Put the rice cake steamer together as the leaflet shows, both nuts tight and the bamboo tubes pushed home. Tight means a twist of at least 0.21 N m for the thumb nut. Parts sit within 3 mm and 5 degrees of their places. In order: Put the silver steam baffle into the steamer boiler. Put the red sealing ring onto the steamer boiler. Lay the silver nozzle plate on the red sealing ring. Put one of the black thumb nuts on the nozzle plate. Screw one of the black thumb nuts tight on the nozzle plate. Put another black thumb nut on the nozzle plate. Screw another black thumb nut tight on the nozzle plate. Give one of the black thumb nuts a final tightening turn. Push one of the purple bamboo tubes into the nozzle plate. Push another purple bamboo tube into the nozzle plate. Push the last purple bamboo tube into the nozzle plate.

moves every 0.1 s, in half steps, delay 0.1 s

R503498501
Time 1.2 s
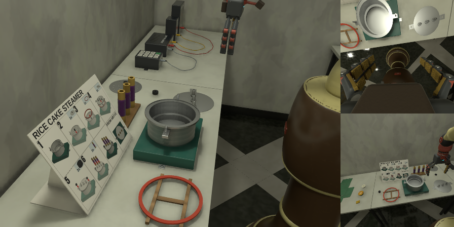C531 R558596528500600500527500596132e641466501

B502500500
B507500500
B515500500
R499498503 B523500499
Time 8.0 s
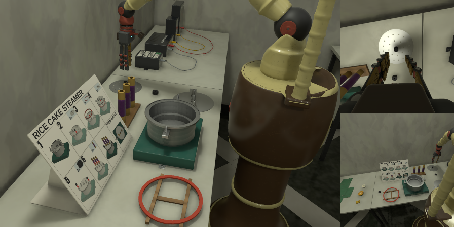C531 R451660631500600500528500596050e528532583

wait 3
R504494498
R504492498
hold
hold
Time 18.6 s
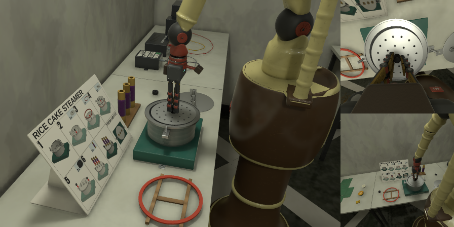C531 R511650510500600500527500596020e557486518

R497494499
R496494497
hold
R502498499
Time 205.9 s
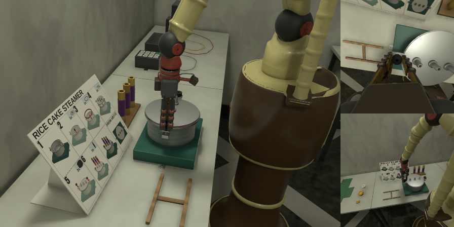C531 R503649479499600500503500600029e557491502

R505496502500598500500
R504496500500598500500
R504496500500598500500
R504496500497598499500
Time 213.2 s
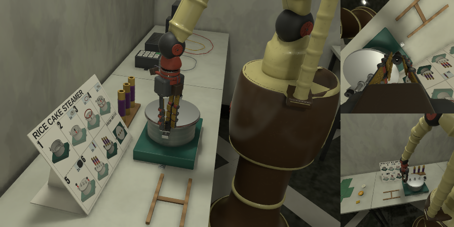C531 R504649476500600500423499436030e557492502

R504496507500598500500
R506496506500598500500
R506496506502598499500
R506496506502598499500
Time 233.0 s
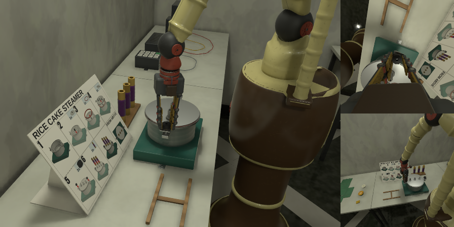C531 R503649477500600500402500482030e557492502

R505494502500556500500
R505494502500554500500
R505494502500554500500
R505496502500554500500
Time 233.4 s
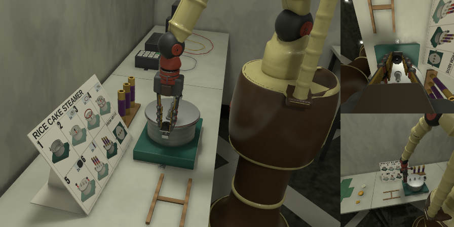C531 R503649477500600500403500526030e557492502

R505496502500554500500
R505496502500556500500
R505496502500556500500
R507496501500554500500
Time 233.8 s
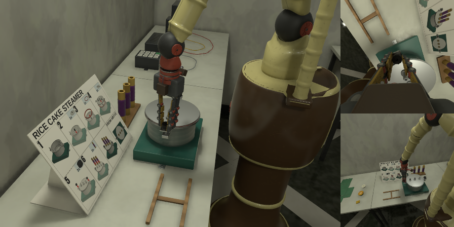C531 R503649477500600500421500561030e557492502

R507494501500554500500
R504494500500554500500
R504494500500556500500
R504494500500556500500
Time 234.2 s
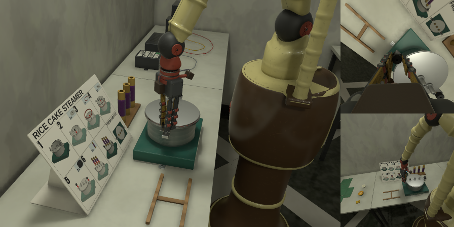C531 R503649478500600500445500583030e557492502

R504494500500554500500
R505494502500554500500
R505494502500546500500
R505494502500532500500
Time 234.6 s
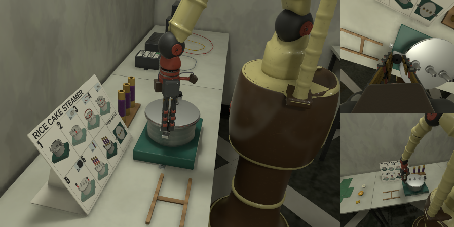C531 R503649479500600500484500599030e557492502

R505494502500522500500
R504494500500518500500
R503496501500518500500
R503496501500518500500
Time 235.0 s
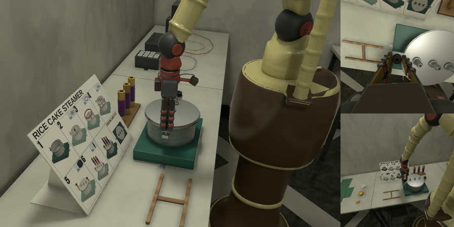C531 R503649479500600500496500600030e557492502

R503496501500518500500
R503496501500518500500
R503496501500518500500
R503496501498518501500
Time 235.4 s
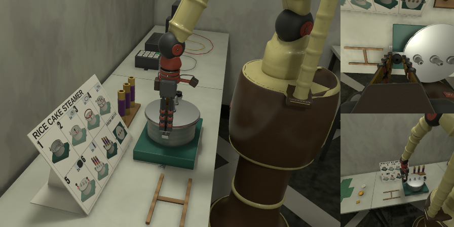C531 R503649479500600500509500600029e557492502

R503496501498520501500
R503496501500494500500
hold
hold
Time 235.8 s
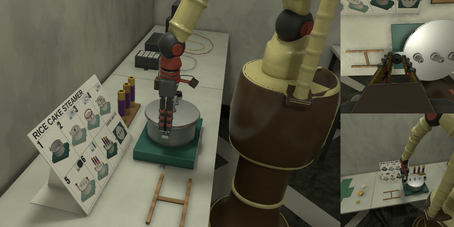C531 R503649479500600500512500599029e557492502

hold
hold
R503496501500500500490
hold
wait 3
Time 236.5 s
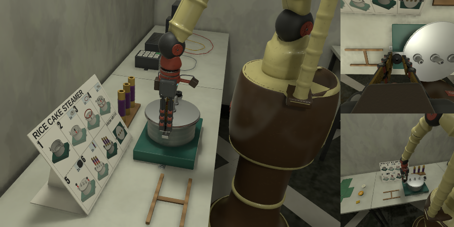C531 R503649479500600500512500599029e557492502

hold
hold
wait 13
R501496502500506500500
R501496502500518500500
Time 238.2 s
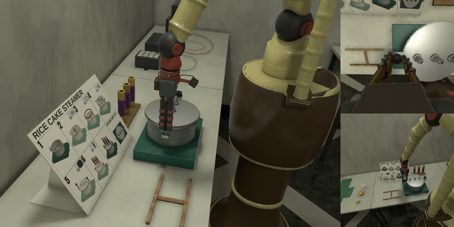C531 R503649479500600500513500599029e557492502

R503496501500528500500
R503496501500532500500
R503496501500534500500
R501496502500534500500
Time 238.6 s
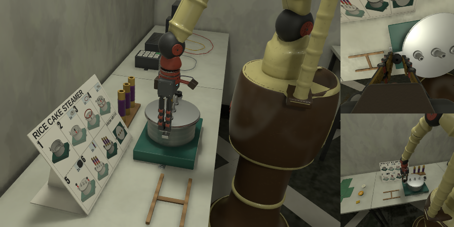C531 R503649479500600500530500595029e557492502

R501496502500530500500
R501496502500522500500
R504496503500516500500
R504496503500512500500
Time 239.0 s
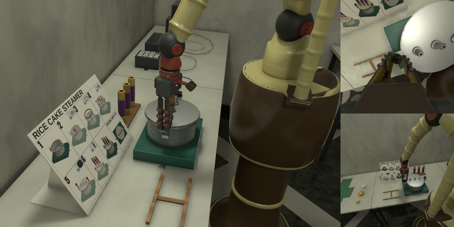C531 R504649479500600500547500588029e557492502

R504496503500512500500
R504496503500512500500
R504496503500512500500
R503496501500512500500
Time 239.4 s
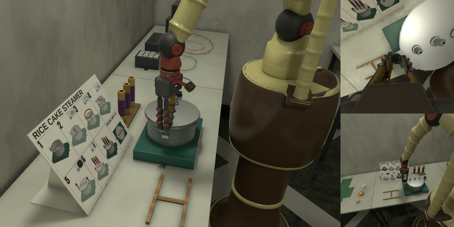C531 R504649479500600500554500584029e557492502

R503496501500512500500
R503496501500512500500
R503496501500512500500
R503496501500512500500
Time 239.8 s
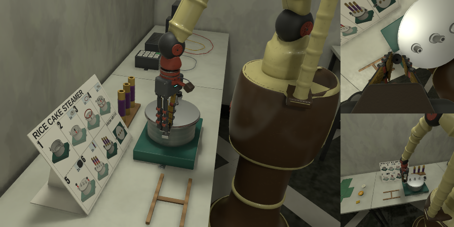C531 R504649479500600500561500579029e557492502

R504496503500512500500
R504496503500512500500
R504496503500512500500
R503496501500512500500
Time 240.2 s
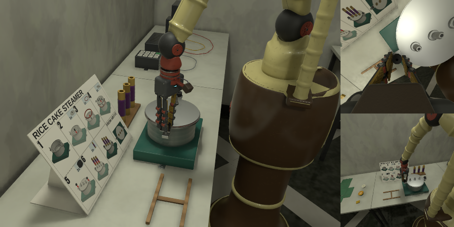C531 R504649479500600500566500575029e557492502

R503496501500512500500
R503496501500512500500
R501496502500512500500
R501496502500512500500
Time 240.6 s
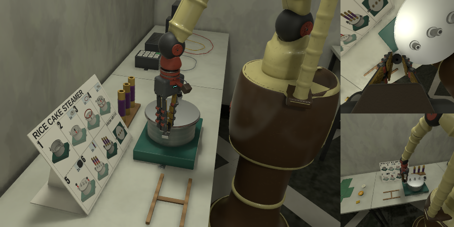C531 R504649479500600500572500570029e557492502

R501496502500512500500
R503496501500512500500
R503496501500512500500
R503496501500512500500
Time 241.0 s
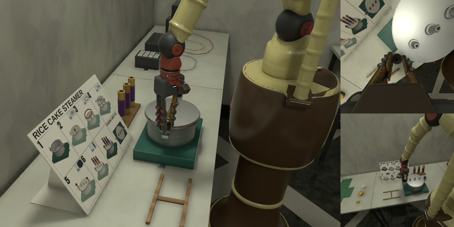C531 R504649479500600500577500564029e557492502

R503496501500512500500
R503496501500512500500
R503496501500512500500
R504496503500512500500
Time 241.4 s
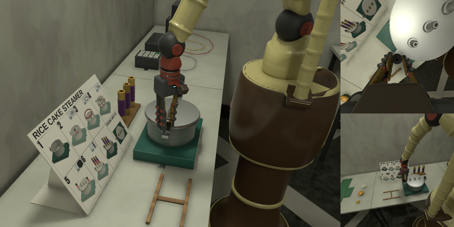C531 R504649479500600500582500557029e557492502

R502496504500512500500
R501496502500512500500
R503496501500512500500
R503496501500514500500
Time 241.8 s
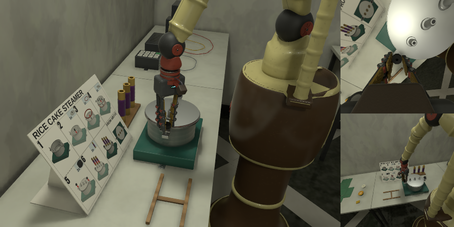C531 R504649479500600500585500552029e557492502

R503496501500512500500
R503496501500512500500
R501496502500512500500
R501496502500512500500
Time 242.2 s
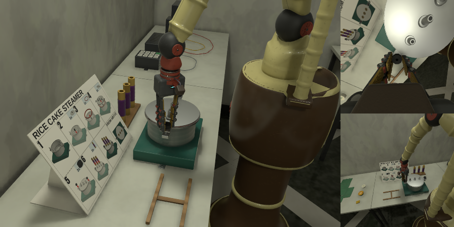C531 R505649479500600500589500545029e557492502

R501496502500510500500
hold
R503496501500504500500
hold
